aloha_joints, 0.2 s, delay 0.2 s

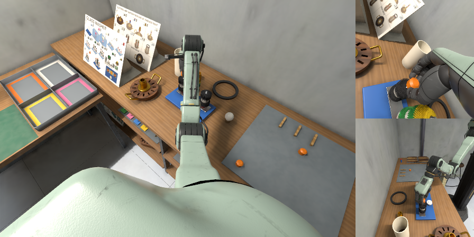R joints -40 44 79 2 -87 -3, 628 493 174, 0 -1 -100, 73 69 -1, 22, tips 20 36 148, 31 77 149, 7 78 149, -13 52 68. Torso joints 658. Base. Camera 83 48 767, 42 38 -82, 67 -74 0
[-0.698, 0.772, 1.384, 0.031, -1.518, -0.055, 0.19, 0.020, 0.036, 0.148, 0.031, 0.077, 0.149, 0.007, 0.078, 0.149, -0.013, 0.052, 0.068, 0.658, 0.000, 0.000, 0.000]

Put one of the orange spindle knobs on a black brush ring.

[-0.639, 0.802, 1.321, 0.250, -1.527, -0.354, 0.06, 0.021, 0.053, 0.143, 0.029, 0.070, 0.147, 0.008, 0.070, 0.146, -0.013, 0.052, 0.068, 0.658, 0.000, 0.000, 0.000]
